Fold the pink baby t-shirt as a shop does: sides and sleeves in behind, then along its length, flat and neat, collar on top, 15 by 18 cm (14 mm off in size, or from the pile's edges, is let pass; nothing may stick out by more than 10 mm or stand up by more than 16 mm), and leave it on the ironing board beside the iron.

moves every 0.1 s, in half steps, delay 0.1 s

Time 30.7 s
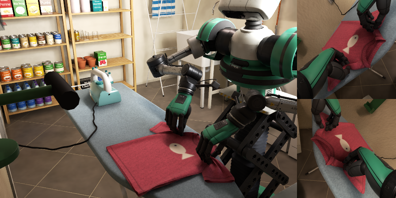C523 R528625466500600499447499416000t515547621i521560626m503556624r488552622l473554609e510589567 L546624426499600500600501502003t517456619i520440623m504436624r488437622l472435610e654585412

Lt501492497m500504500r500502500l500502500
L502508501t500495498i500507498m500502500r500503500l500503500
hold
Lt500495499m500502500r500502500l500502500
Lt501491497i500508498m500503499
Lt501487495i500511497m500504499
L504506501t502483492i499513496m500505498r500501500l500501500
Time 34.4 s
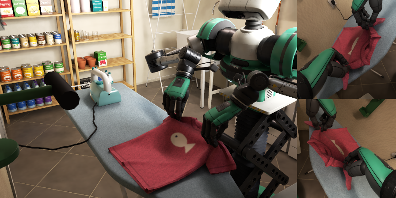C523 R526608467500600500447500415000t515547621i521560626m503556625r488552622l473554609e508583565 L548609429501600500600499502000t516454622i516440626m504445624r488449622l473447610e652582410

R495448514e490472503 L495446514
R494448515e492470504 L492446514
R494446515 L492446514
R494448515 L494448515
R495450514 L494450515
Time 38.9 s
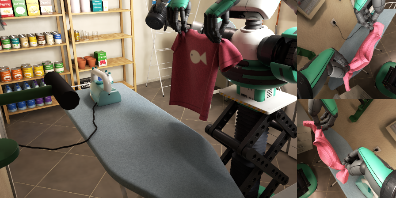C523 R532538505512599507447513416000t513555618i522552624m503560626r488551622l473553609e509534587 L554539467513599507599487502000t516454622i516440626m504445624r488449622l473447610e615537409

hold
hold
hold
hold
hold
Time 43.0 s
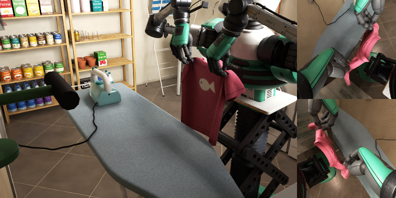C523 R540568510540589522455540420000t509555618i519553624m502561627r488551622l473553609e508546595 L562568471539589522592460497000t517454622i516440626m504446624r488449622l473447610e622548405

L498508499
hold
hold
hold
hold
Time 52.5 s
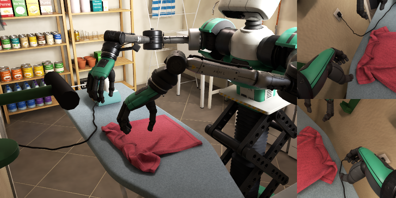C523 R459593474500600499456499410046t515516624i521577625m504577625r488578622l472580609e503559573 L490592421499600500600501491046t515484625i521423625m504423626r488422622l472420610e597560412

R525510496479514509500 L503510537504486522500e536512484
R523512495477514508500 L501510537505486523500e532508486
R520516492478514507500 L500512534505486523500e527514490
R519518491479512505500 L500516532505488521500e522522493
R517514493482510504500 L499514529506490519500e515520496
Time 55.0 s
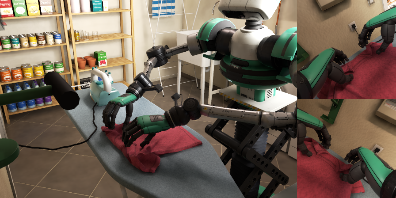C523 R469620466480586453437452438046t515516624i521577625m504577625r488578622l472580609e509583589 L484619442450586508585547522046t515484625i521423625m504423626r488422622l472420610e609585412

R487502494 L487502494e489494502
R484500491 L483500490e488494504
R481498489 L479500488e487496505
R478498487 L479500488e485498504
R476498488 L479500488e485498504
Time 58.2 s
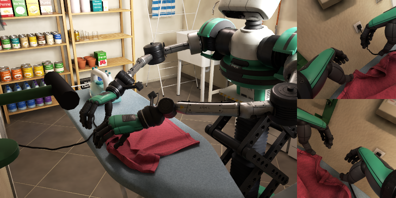C523 R451613455480586453438452438046t515516624i521577625m504577625r488578622l472580609e505576573 L464611430450586507585548521047t515484625i521423625m504423626r488422622l472420610e593576417

R478508487 L480508486e483492510
R476512488 L480510486e482492512
R476514488 L479512485e480496515
R476514488 L480514486e481498516
R479514488 L480514486e478496517
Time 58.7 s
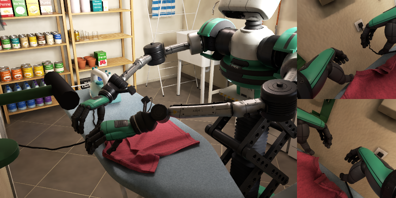C523 R445616452481586453437452438046t515516624i521577625m504577625r488578622l472580609e505575566 L458614426450586507585548521047t515484625i521423625m504423626r488422622l472420610e587575421

R481512489 L482514487e478494517
R481510489 L482510487
R483506490 L484504488
R484502491 L484500491
R485500494 L486502492
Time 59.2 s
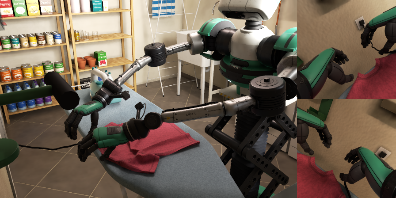C523 R440619449480586453438452438046t515516624i521577625m504577625r488578622l472580609e506574558 L453617423450586507585548521047t515484625i521423625m504423626r488422622l472420610e581573425

R487500494 L489500492
R491498496 L492498494
hold
hold
hold
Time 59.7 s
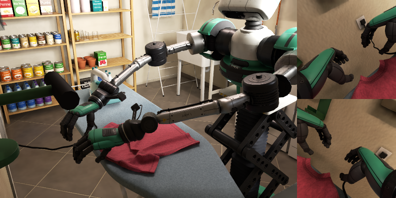C523 R437619447480586453438452438046t515516624i521577625m504577625r488578622l472580609e507572554 L450618421450586507585548521047t515484625i521423625m504423626r488422622l472420610e578572428

R500478503504500501500 L504478501498500496500
R503458507508498499500 L508460499496502492500
R506448509510498500500 L511450498496504492500
R510454510511496498500e494460513 L514454500494504491500e509464487
R509456511511496498500 L518458503495504489500e510464485
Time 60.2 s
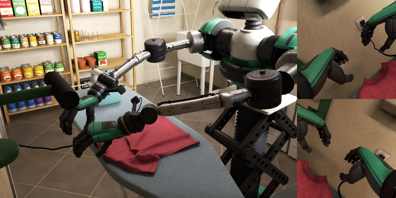C523 R437613449481588457438455435046t515516624i521577625m504577625r488578622l472580609e506567556 L452611421453588506587545519047t515484625i521423625m504423626r488422622l472420610e579568426

R510462514511496498500 L520464502495504489500
R514472515511496498500 L522474503495504489500
R517478514511496498500 L525478503495504489500
R521484519511494498500 L531486505496506488500
R527488521513494499500 L536490508496506488500
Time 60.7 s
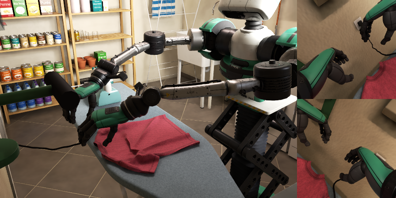C523 R440604453484593466440463429046t515516624i521577625m504577625r488578622l472580609e505559560 L458603422462592503592537514047t515484625i521423625m504423626r488422622l472420610e583561422

R535492527514494498500 L545492512496506488500
R544494534515492496500 L554492517495508487500
R553494540513490495500 L564492521496510485500e541476473
R559494542513490495500 L569492524496510485500e543472474
R562494544513490495500 L572494527498510486500
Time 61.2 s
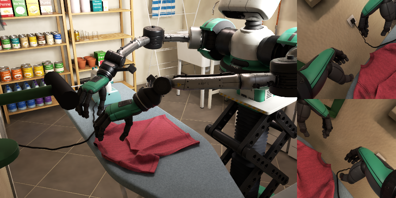C523 R450602461487596477444474421046t515516624i521577625m504577625r488578622l472580609e504555570 L471601425473596501596526506047t515484625i521423625m504423626r488422622l472420610e591556416

R565498544513490495500e504480550 L576498527498510486500
R566496542513492495500 L575496526498508486500
R566498542512492494500 L572496527499508487500
R563498540509492494500 L565496526501508488500
R558498536509494494500 L560498526500506490500
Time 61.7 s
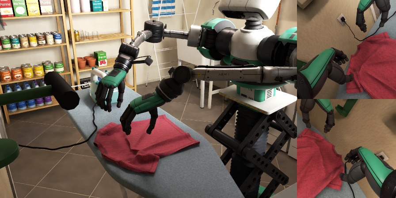C523 R468601473492599487450485414046t515516624i521577625m504577625r488578622l472580609e505550583 L491600432485599500599515498047t515484625i521423625m504423626r488422622l472420610e604552409

R554502531508496496500 L557500523499504492500e534490490
R552504527508496496500 L553502523500504493500e530490492
R552506527e507494525 L549504520500504493500
R550510526505498496500e507496525 L548510519500504493500
R547512526505496496500e507500522 L548510519500502493500
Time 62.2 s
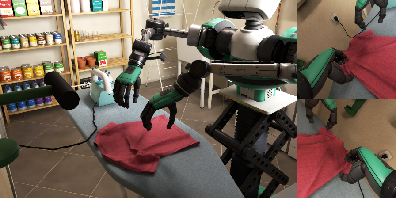C523 R482602482495600493453492412046t515516624i521577625m504577625r488578622l472580609e507549592 L506601438492600500599508494047t515484625i521423625m504423626r488422622l472420610e614550406

R547514526505496496500e508498520 L547514521502502494500
R547520526505498496500 L547520521502502494500
R547518524505498496500 L545518520501502496500
R547526524 L545526520499502494500
R544524524504498498500 L542524517
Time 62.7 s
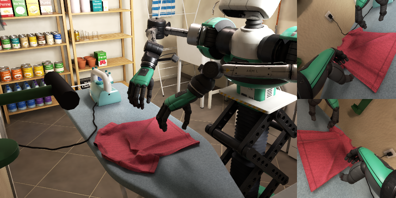C523 R495606489498600498455497411046t515516624i521577625m504577625r488578622l472580609e509550598 L519605444496600500600504492047t515484625i521423625m504423626r488422622l472420610e622551405

R544528524 L539526518500502497500
R543528523 L538526519501502496500
R543528523501498498500 L538528519
R539528521 L534528517
R525518513 L522518511
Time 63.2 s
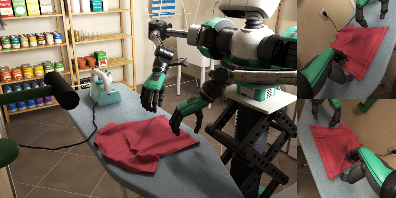C523 R507614496499600499456499410046t515516624i521577625m504577625r488578622l472580609e510553603 L530612449499600500600501491047t515484625i521423625m504423626r488422622l472420610e628554404

hold
hold
hold
R500500500
L500500500
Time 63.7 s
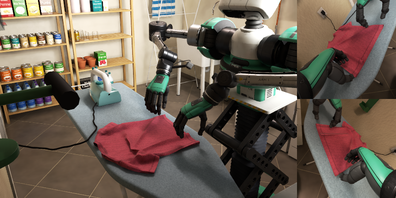C523 R510616497500600500457500410046t515516624i521577625m504577625r488578622l472580609e511554604 L532615450499600500600501491047t515484625i521423625m504423626r488422622l472420610e630555404

R500504500500504500500 L500504500
R496508499500508500500e497496490 L498508499500502500500
R494512498500512500500 L497512498
R494514498500514500500 L497514498
R496514499501514498500 L497514500
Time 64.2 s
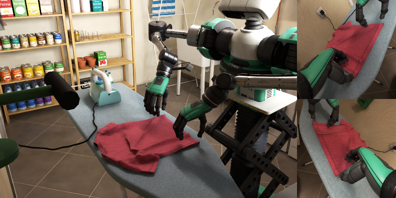C523 R509618497500600500451500413046t515516624i521577625m504577625r488578622l472580609e510554603 L532617450500600500599501490047t515484625i521423625m504423626r488422622l472420610e629556404

R496514499501514498500 L497514500
R494514498500514500500 L498514499
R494516498500514500500 L498514499e494498501
R494514498500512500500 L498512499
R496510499500508500500 L498510499
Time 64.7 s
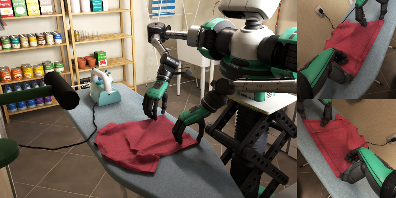C523 R508622497501600500440500420046t515516624i521577625m504577625r488578622l472580609e509556600 L531621449500600500599500490047t515484625i521423625m504423626r488422622l472420610e628557404

hold
R500500500502502501500
Lt500499500
hold
R500500500 L500500500
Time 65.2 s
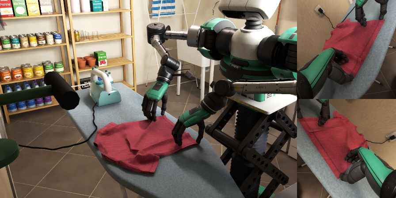C523 R507623497500600501437501422046t515516624i521577625m504577625r488578622l472580609e508556599 L531622449500600500599501490046t515484625i521423625m504423626r488422622l472420610e628557404

R500502500 L500502500
R500506500 L500504500
R500508500 L500504500
R500506500 L500504500
R500506500 L500506500
R502506501 L500506500
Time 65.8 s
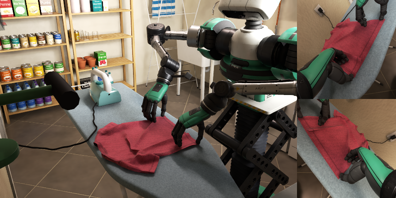C523 R507625497500600501437501422046t515516624i521577625m504577625r488578622l472580609e508557599 L531623449499600500599501490046t515484625i521423625m504423626r488422622l472420610e627557404

R502506501 L500506500
L500508500
R500506500 L500506500500500497500i499499500m500499500
R500508500t500500501
Ri501500501m500501501
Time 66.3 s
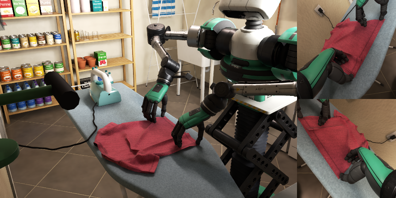C523 R507625496500600500437500422046t515516624i521578625m504577625r488578622l472580609e508557599 L531623449499600500599501490046t515484625i521423625m504423625r488422622l472420610e627558404

hold
Rt501500500 L500508500i500498500m501498500
Ri501500500 Lt500501500
Lt501500500m501498501
hold
Rt500501500i500499500m499500500r500498500l500498500 Lt501499500i500500501m500501501r500502500l500501500
R502506501t500505500i500497500m500499500r500493500l500493500 L501506498t501494499i500502500r500506500l500505500
Rt501510499i500494499m500497500 Lt501488499i500505500m500502500
Rt501510498 Lt501486498i500507499m500503499r500504500l500504500
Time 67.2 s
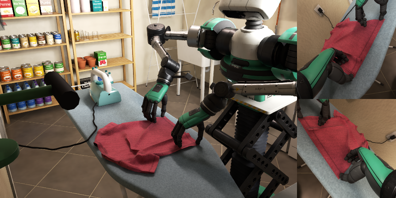C523 R507625497500600500437500422046t515516625i521577626m504577625r488575622l472577609e508557599 L531623449499600500599501490044t515483624i521424625m504423625r488424622l472422610e627558404

Rt501510498i500493499m500496499r500498500l500498500 Lt501488498i500508499m500504499r500503500l500503500
Rt500507499i500495500m500496500r500498500l500498500 L503508500t500494499m500504500r500504500l500504500
R502506501t500505500i500495500m500496500r500497500l500497500 Lt500499500m500504500r500504500l500504500
Rt500505499i500495499m500496499r500497500 Lt499502501r500503500l500503500
R503508502i500494499m500495499r500496500l500496500 Lt500501500i500504500r500502500l500503500
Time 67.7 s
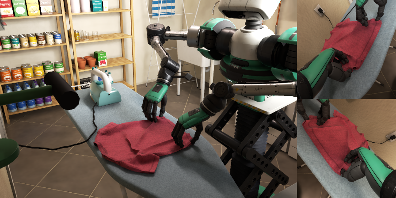C523 R507625496499600500438500422028t516529623i521570625m504573625r488569622l472571609e508557599 L530623449499600500599501490025t516468622i521429625m504427624r488431622l472429610e627558404

Rt500502500m500496500 Lm500502500r500502500
Rt500502500 Lt500498500i500505500m500503500
Rt500507499i499493499m500496500r500499500l501498500 Lt500493499i500507499m500504500
Rt501509497i499492498m500495499r500498500 Lt501488497i500510498m500505499r500501500l500501500
Rt501510497i500492498m500495499l500498500 Lt501485495i500513497m500506499r500502500l500502500
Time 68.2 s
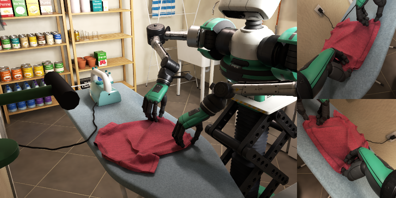C523 R507625496499600500437499422019t516534622i521566624m504569625r488565622l472567609e508557599 L530623449499600500599501490021t516467623i521431625m505431624r488434622l472432610e627558404

Ri500493499m500495499r500497500l500497500 Lt501488496m500505499r500503500l500503500
R500506503t500504499 Lt500494498m500504500r500504500l500504500
Rt500502500m500496500r500497500l500498500 Lt500499500
R502508501t499500501i500498500r500497500l500498500 L503506500t499502501i499503500r500503500l501503500
Rt499497502i500500501m500499501l500498500 Lt499505503i500501501m500501501
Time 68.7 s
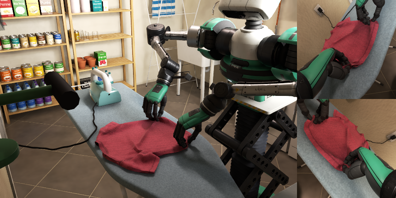C523 R507625496500600500438500422003t517542620i521559623m504563624r488561622l472563609e508557599 L531624449499600500599501490003t517456620i521440623m505437624r488438622l472436610e627558404

R502508504t499495502i500501501r500498500l500498500 L503508500t499506503i500500501r500502500l500502500
Rt499495502l500498500 L503508500t499505502r500502500
R502508504501500498500t499495502i500502501r499500500l501500500 Lt500504501r500502500l500502500
Rt499494502i500503501m500499501r500503500l500503500 Lt500501500m500501500r500502500
Rt500498501i500502501m500501501r500499500l500499500 Lt500497499i500502500m500502500
R502508501t500503499i500499500m500499500 L503508500t501495499
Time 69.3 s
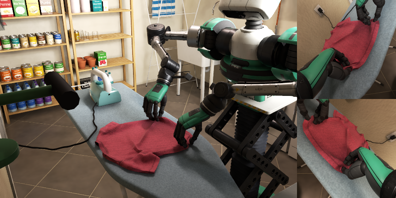C523 R507625496499600500438499422010t515536623i521559624m504563625r487560622l473562609e508557599 L531624449499600500599501490009t515463623i521441624m504437624r488442622l472440610e627558404

Rt501506498i500498499m500498499 Lt501495499i500503500m500502500
Rt501508498i500497499 Lt501494498i500504499m500503500l500501500
R500506503t501512496i500494498m500496499 Lt501491497i499506498m500504499r500501500
Rt502516493i500491497m500495499 Lt501489496i499508498m500505499l500502500
Rt502521489i499487495m501493498 Lt502485493i499510496m500506498r500501500
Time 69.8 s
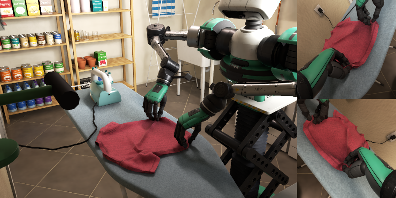C523 R507625496500600500438500422001t516543621i521558624m504561624r488558622l472560609e508557599 L530624449499600500599501490001t516457621i521442624m504440624r488443622l472441610e627558404

R502508501t503522489i499485495m501494498r500499500l500499500 Lt502481491i500513495m500506498r500501500
R502508501t503523488i499484494m500495498 Lt503478489i500515494m500507497r500502500l500501500
Rt504524487i499483493m500495498r500498500l500498500 L503506500t503477488i499516494
Ri499482493m500494498r500498500l500498500 L503508500t503475487i499517493m500508497l500501500
Rt504525487 Lt503475486i499518493r500501500l500501500
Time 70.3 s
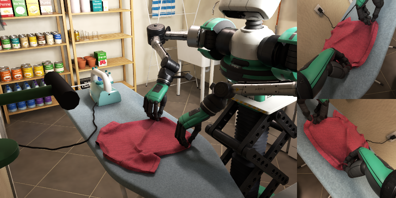C523 R507625496500600500438499422000t515545621i520558624m504557623r488556622l472558609e508557599 L531624449499600500599501490000t516456621i521442625m504442624r488445622l472443610e627558404

R499506502r500499500l500499500 Lm501508497r500501500l500502500
Ri500481493m500494498r500499500l500499500 L502508501t503474486i498519493m501508497r500501500
R499508502t504526486r500499500l500499500 Lr500501500
Rr500498500l500499500 Li497519492m500509496r500501500
Ri497481492m501494498l500498500 Lt502473485r500502500l500501500
Li497519492
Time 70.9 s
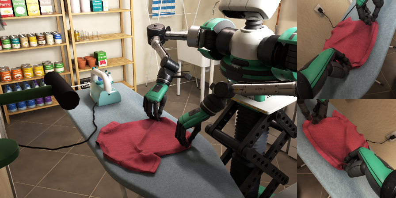C523 R506625497499600500437499422000t516546621i523557625m504556624r488553622l472556609e508557599 L531623449499600500599501490000t516456622i521443625m504443624r488447622l472445610e627558404

Rt504526486m501493497r500499500
Rt504526486i498480492
hold
hold
Ri496480491m500492496r500499500l500499500
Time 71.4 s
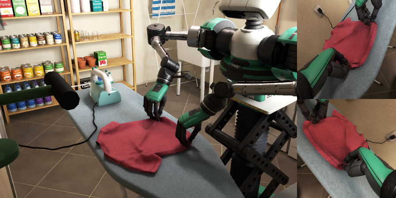C523 R507625497499600500437499422000t516546622i524557625m504556624r488552622l472554609e508557599 L531623450499600500599501490000t514456622i518442625m503444624r488448622l472446610e627558404

Rt503527485
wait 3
R503502500 L501502496
R501494498 L499496494
R495486497 L498488496
R492480497501500498500 L500480497t505473485
R491476496 L498476499
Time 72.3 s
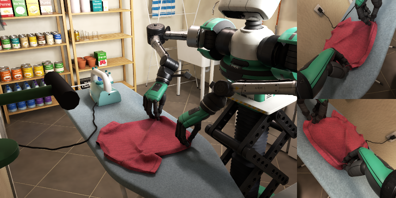C523 R506623496500600500438501422000t516547621i525557625m504556624r488551622l472553609e508557599 L531622449500600500599500490000t514456622i518442625m503444624r488448622l472446610e627557404

R489472495 L497474498500498500500
R487470494 L493472495
R483468493500498500500 L490468493
R480464491 L484464488498498499500
R478460489500498500500 L479460485498496499500
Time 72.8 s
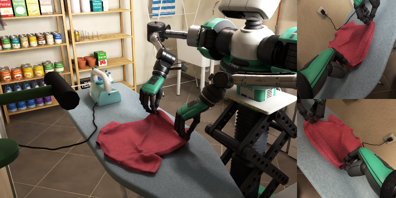C523 R502615494501600500438501421000t516547621i525557625m504556624r488551622l472553609e508554599 L529614448500600500600500491000t514456622i518442625m503444624r488448622l472446610e627555404

R475458487500496500500 L474458484
R473456486e499480492 L471456482500498500500
R473456486500498500500e498478489 L472456480500498500500e485480504
R472456485500498500500e498484489 L471456482500498500500
R472454485500498500500e498484486 L471454482500498500500
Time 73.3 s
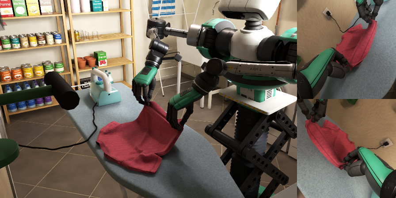C523 R495604491501600501440501420000t516547621i525557625m504556624r488551622l472553609e508550597 L522602443501600500600499493000t514456622i518442625m503444624r488448622l472446610e623551404

R472458485e497484483 L471458482500498500500
R470456484e498484486 L471458482
R468452482499498502500 L469452481
R468456482 L468454480500498500500
R467454481 L466454478
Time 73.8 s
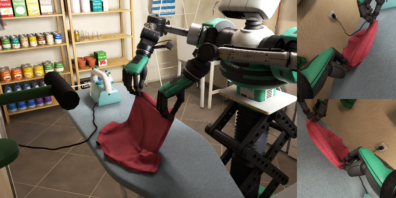C523 R487592486501600501441501419000t516547621i525557625m504556624r488551622l472553609e507545592 L514590438501600500600499495000t514456622i518442625m503444624r488448622l472446610e618547406

R465454480500500500500 L466456478
R468456480 L468456480
R468456480 L468456480499498502500
R468458482 L469460481
R468460482 L469462481
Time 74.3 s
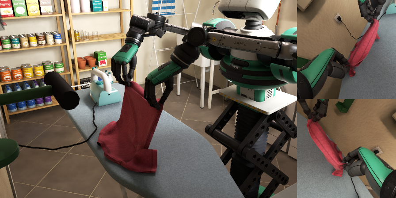C523 R478580481501600501442501419000t516547621i525557625m504556624r488551622l472553609e507542585 L505578432501600500600499496000t514456622i518442625m503444624r488448622l472446610e611543408

R468462482499500502500e501482471 L469462481499500502500e475482514
R469464481499500504500 L469464478498500503500
R469464481498500506500 L469464478497500505500
R469466481497500505500 L471466479497500505500
R468466482497500505500 L469466481497500505500
